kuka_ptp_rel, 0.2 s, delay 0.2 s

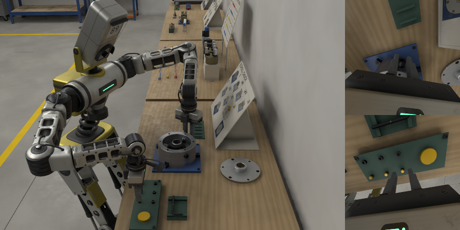R joints 78 60 -80 106 85 -91 19, 431 -281 64, 0 0 -100, 44 -90 0, 30. L joints 104 39 -110 108 -83 76 -27, 417 143 72, 0 -1 -100, 100 -7 0, 21. Torso joints 404. Base. Camera 1008 -1063 912, -43 76 -48, 88 48 -2

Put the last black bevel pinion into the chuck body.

R: GRIP(29.9)
L: PTP_REL {A1 0.01, A2 -0.41, A3 0.15, A4 -0.21, A5 0.14, A6 0.09, A7 0.19}
L: GRIP(0.0)
